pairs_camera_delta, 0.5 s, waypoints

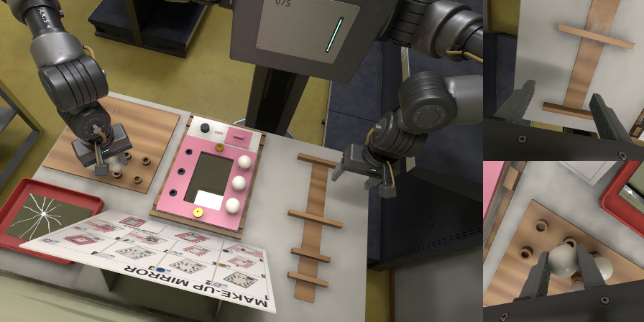R -322 9 738, -10 47 88, -85 42 -32, 35. L 278 48 730, -10 47 88, -97 -25 3, 74. Base. Camera 767, 10 -47 -88

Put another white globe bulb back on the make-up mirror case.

R: position x=+107 y=+31 z=-18 rotation rx=+0.2 ry=+0.0 rz=-0.1 grip=-6 | L: position x=+0 y=+1 z=+0 | base forward=+0 left=+0 turn_left=+0.0
